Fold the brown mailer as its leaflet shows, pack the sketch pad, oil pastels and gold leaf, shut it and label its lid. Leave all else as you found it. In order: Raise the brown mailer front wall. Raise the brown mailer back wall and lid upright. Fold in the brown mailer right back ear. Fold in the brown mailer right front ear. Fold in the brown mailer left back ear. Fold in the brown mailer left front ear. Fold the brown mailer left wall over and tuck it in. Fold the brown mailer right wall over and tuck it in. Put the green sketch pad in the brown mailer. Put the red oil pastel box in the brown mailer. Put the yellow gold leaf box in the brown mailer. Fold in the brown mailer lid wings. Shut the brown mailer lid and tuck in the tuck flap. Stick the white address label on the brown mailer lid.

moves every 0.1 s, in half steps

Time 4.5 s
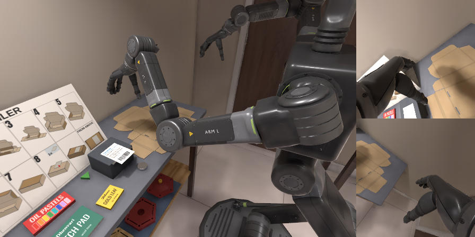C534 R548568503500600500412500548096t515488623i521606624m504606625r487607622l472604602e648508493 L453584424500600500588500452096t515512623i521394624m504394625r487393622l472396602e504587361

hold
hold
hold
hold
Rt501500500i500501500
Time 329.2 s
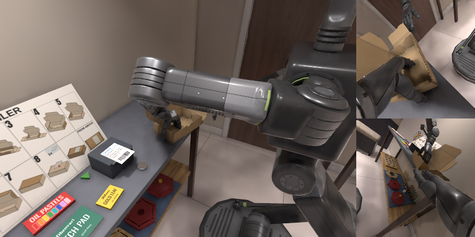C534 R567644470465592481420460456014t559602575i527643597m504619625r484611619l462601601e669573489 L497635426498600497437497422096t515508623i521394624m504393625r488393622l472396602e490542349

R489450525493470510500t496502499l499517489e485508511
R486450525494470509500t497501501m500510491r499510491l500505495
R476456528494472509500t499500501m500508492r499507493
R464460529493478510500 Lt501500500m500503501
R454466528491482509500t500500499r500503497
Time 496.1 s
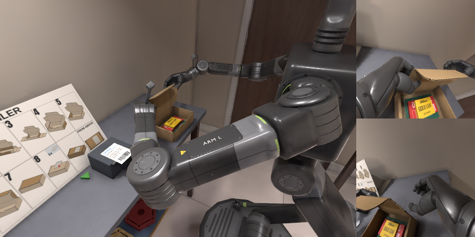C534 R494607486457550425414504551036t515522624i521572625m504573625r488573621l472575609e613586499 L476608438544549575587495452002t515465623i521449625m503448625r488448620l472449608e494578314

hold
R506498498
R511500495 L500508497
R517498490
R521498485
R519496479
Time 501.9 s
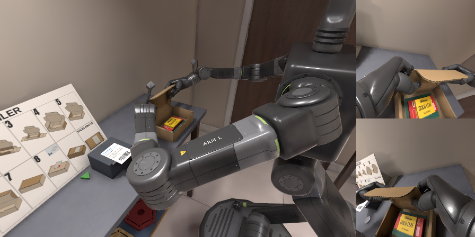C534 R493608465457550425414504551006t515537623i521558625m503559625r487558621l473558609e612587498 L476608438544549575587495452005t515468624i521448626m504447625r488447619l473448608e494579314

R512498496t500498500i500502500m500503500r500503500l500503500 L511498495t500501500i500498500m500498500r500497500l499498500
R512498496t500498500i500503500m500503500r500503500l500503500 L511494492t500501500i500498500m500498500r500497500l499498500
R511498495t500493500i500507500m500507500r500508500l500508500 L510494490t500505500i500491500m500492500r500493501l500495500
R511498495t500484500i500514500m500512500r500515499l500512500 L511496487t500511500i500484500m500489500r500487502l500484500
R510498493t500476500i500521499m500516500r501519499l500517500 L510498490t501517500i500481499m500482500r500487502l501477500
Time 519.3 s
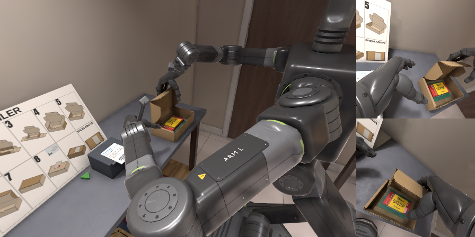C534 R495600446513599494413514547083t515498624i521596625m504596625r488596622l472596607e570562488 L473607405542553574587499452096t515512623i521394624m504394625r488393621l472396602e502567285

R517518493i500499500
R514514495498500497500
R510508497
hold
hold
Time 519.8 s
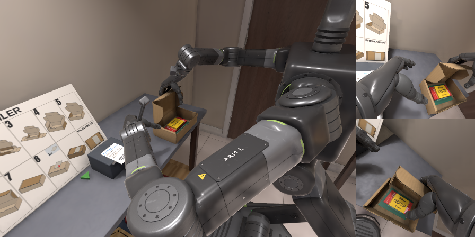C534 R497603444515599492413517547082t515498624i521596625m504596625r488596622l472596606e571564489 L473607405542553574587499452096t515512623i521394624m504394625r488393621l472396602e502567285

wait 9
Ri500499501
hold
hold
hold
Ri500498500
hold
hold
hold
hold
hold
hold
Ri500499499
hold
hold
hold
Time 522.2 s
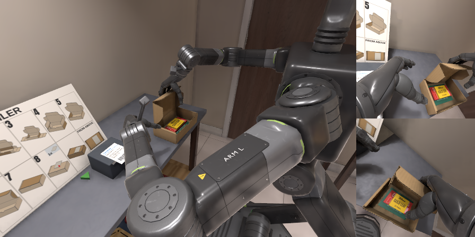C534 R497603444515599492413517547082t515498624i521595625m504596625r488596622l472596606e571564489 L473607405542553574587499452096t515512623i521394624m504394625r488393621l472396602e502567285

hold
Ri500500501
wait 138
L508502504t500490502i500504501m500504500r500504500l500503502
L516506508t500489502i500509501m500510500r500510500l500507504
L525512514498500501500i500509501m500512500r500512500l500509504
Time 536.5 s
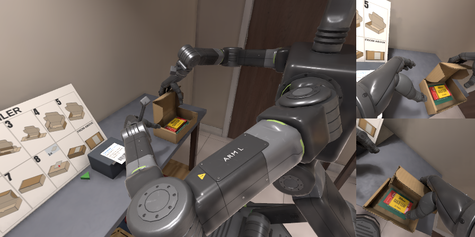C534 R497603444515599492413517547082t515498624i521595626m504596625r488596622l472596606e571564489 L474607405542553574587499452090t515504624i521400625m504399625r488398622l472399604e502568286

L530518520497500500500t500495500m500505500r500505500l500504502
L532522524494500499500t500497500i500505500m500504500r500504500l500502501
L534522523t500492501i500505501l500502501
L532520521496498501500t500499500i500501500m500502500l501500500
L532522521497500500500t500495500i500502500m500501500l500501500
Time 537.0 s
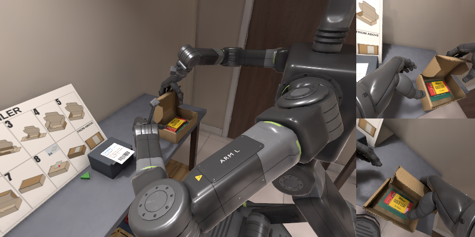C534 R497603444515599492413517547082t515498624i521595626m504596625r488596622l472596606e571564489 L481613410542555572588497452074t515496625i521408626m504407625r488407621l472405607e502573288

L531520522496500498500t500485500i500507500m500504500
L528520522t499500500i500499500m500501500
L531522522494500499500t500508499i500497499l500502501
L529522523
L526524523i500499500
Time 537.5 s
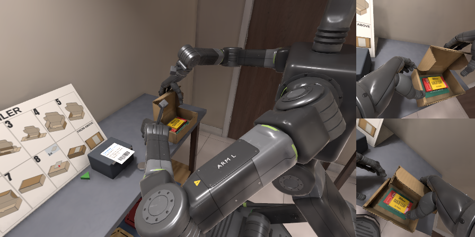C534 R498603444515599492413517547082t515498624i521595626m504596625r488596622l472596606e571564489 L487618415542557571588494452074t515497624i521408625m504408625r488407621l472407608e503580292

L520528520l500499500
L511526512
L505520506
L503514500
hold
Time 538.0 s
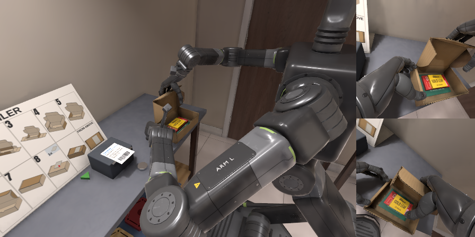C534 R498603444515599492413517547082t515498624i521595626m504596625r488596622l472596606e571564489 L489623418542557571588495452077t517500624i521408626m504408625r488407621l472406608e504585295

hold
Lt497499501
hold
R503496500 Lt496498500i499500499
R506494498500504500500 Lt496499500
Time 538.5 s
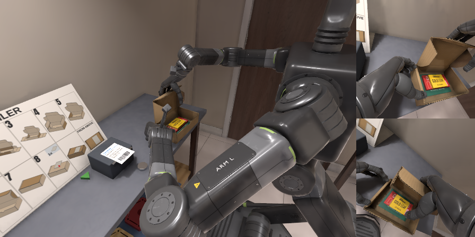C534 R498603444515599492413517547082t515498624i521595626m504596625r488596622l472596606e571564489 L489624418543556571587494452077t518499625i521408625m504408625r488407621l472406608e504585295

R510492497499508498500 Lt497493500i500503500m500502500
R515492497498512497500 Lt498485500i500507501m500504500
R518490497496510495500 Lt498488500i500506501m500503500
R518492494495506494500 Lt497493500i500502500m499500500
R516492491495502494500i500499500 Lt496500500i500498500m500498500
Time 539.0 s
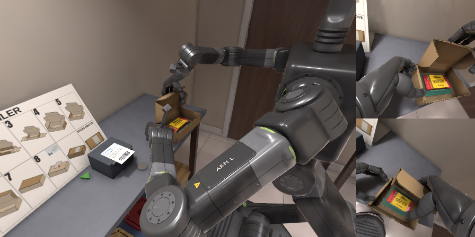C534 R501602443518598489417521552083t515498624i521596625m504596625r488596622l472596606e571564488 L490624418543557570587494452065t519492625i521413626m504411625r488407621l472406608e504585295

R516494491495500494500 Lt495508500i500494500m500497500
R517496490496500495500i500498500 Lt494509499
R520498490496500495500m500499500 Lt493509499
R520500490496500495500i500498500 Lt492506499m500499500
R517500490496500495500 Lt492503499
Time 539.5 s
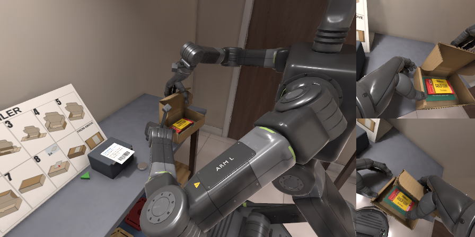C534 R504601441522597486419526552082t515498624i521596625m504595625r488596622l472596606e571564488 L490624418543556571587494452079t518502624i521408626m504408625r488407621l472406608e504585295

R514502492i501498500 Lt492501499
R511502492 Lt492499499
R508502494499500498500i501497501 Lt492498499
Lt491497500
Lt491497500
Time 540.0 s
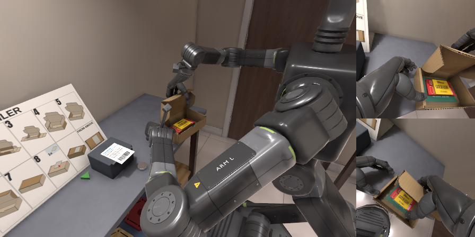C534 R506602439523596485419528552082t515498624i521596625m504595625r488596622l472596606e571565488 L490623418543556571588494452080t517502624i521408626m504408625r488407621l472406608e504585295

Ri500496501 Lt491496500
Lt491496500
Lt491495500
R500498503
R496498505 Lt491494500
R493498507 Lt490494499
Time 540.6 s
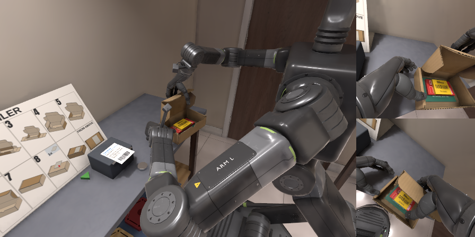C534 R506602440523596485419528552081t515498624i521595626m504595625r488596622l472596606e571565488 L490623418543556571587494452079t516501624i521408626m504408625r488407621l472406608e504585295

R493498507 Lt490493499
R493498507
R493498507 L499504498t490493500
L498498497t490493500
Ri500500499 L498492497t490492500
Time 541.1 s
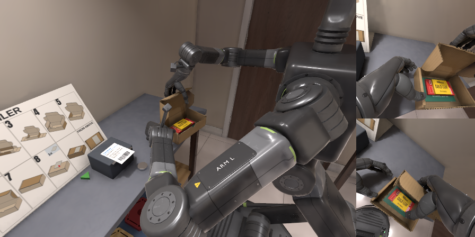C534 R504602441523596485419528552081t515498624i521593626m504595625r488596622l472596606e571564488 L490623418543556571587494452077t515500624i521408626m504408625r488407621l472406608e504585295

Ri500502499 L500490497500508503500
L503486498502514503500t500499500
Ri500502500 L502488496502522503500t507504501
L500494497502524503500t508505501
L497496500501522504500t506504500
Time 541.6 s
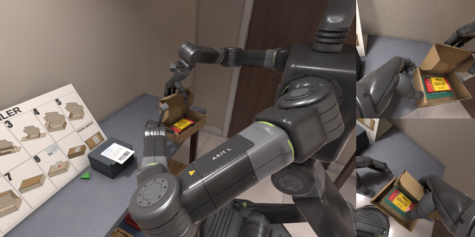C534 R504602441523596485419528552082t515498624i521595625m504595625r488596622l472596606e571564488 L490621417550557565581496442075t512497625i521408626m504408625r488407621l472406608e499575296

L496498498500518503500
L500496500501518502500
L502496499501518502500
L504496499501516502500
L504496499501510502500
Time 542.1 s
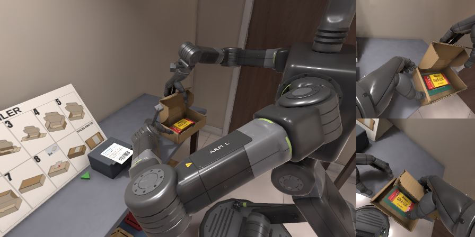C534 R504602441523596485419528552082t515498624i521595625m504595625r488596622l472596606e571564488 L490621416558557558572497431076t515499624i521408626m504408625r488407621l472406608e498574298

hold
hold
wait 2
Lt500504500i500494498m500497499
Lt499517497i500481493m500487496r500493499l500497499
Lt499527490i500471487m500476491r500483495l499490495
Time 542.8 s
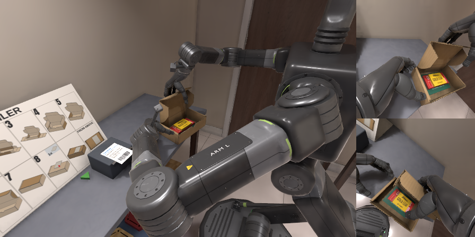C534 R504602441523596485419528552082t515498624i521595625m504595625r488596622l472596606e571564488 L490621416559557557571498429089t515505624i521399623m504403624r488405621l472406607e498576298

Lt501528486i500473485m500469486r500472489l498477485
Lt499519487i500482488m500479489r500472486l498476482
Lt501510491m500487492l498480482
Lr500491493
Lt501502497l499495494
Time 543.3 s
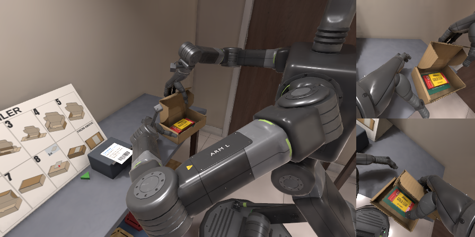C534 R504602441523596485419528552082t515498624i521595625m504595625r488596622l472596606e571564488 L490621416559557557571498429096t515536607i521371607m504371609r488371606l470377586e498576298

Lt500501499
L506502501500498500500
L510506503501496502500l500499499
L514512505501494502500
L516516505501492502500
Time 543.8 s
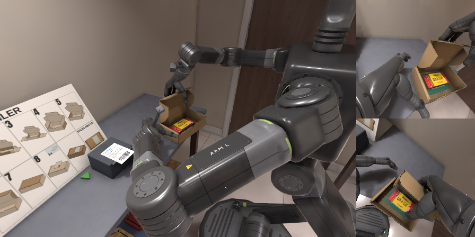C534 R504602441523596485419528552082t515498624i521595625m504595625r488596622l472596606e571564488 L491623417557557559572498431096t515536606i521370607m504370608r487369604l469375583e498575298

L517520507500490503500
L522518506501490502500
L523514508
L523514511500496500500e505524504
L519512516
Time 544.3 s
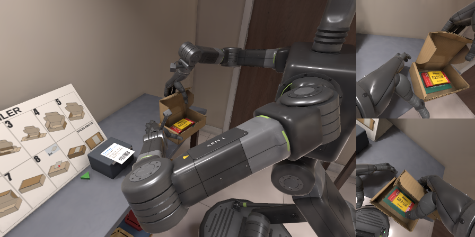C534 R504602441523596485419528552082t515498624i521595625m504595625r488596622l472596606e571564488 L495627418554557562576499435096t515536606i521370607m504370608r487369604l469375583e496573300

L516512515500498500500
L512508513
L510508510
L507504507
hold
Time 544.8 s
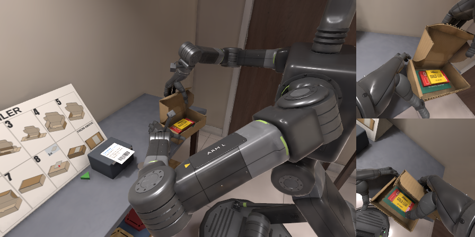C534 R504602441523596485419528552082t515498624i521595625m504595625r488596622l472596606e571564488 L497630421553557563577499436096t515536606i521370607m504370608r487369604l469375583e498579301

L503498500
hold
hold
L503498500500502500500
L503498500500506500500
L507498503500508500500
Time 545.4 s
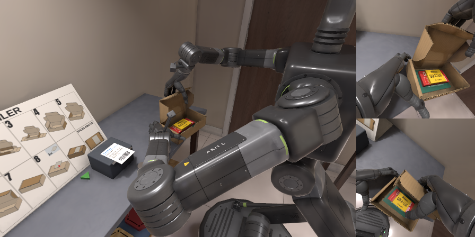C534 R504602441523596485419528552082t515498624i521595625m504595625r488596622l472596606e571564488 L498630421554557562576499435096t515537606i521370607m504370608r488369604l469375583e497577302

L503500500500510500500
L502500499500508500500
L494498495500508503500
L498500494498508501500
hold
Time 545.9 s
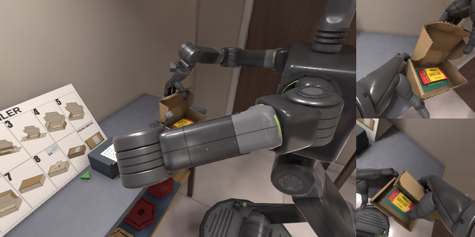C534 R504602441523596485419528552082t515498624i521595625m504595625r488596622l472596606e571564488 L497630421558557558571500429096t515537606i521370607m504370608r488369604l469375583e490559312

L503498498500504500500
hold
hold
hold
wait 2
Lt492493506i502503503m500503504r498503504
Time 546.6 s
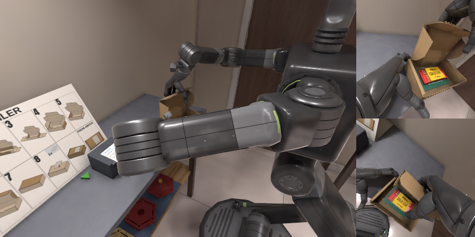C534 R504602441523596485419528552082t515498624i521595625m504595625r488596622l472596606e571564488 L497630420559557557570500428096t515536607i521371607m504370609r487369604l469375583e489557314

Lt493485511
Lt494486510i501503503m500503504r499503504
Lt494489507i500503503m500503504r500503503
Lt493490504i499503503m500503504r500503503
Lt493488503i499503503m500504504r500503503
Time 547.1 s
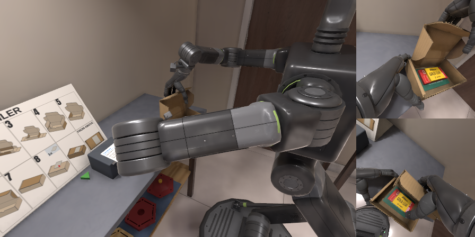C534 R504602441523596485419528552082t515498624i521595625m504595625r488596622l472596606e571564488 L497630420559557557570500428096t502517619i523374611m504375616r486374611l469375583e489557314

Lt495487503i499503503m500506504r500503503
Lt495491502m500507504r501503503
Lm500508503r501504503
Lr501505504
Li500503503m500505502r500506504
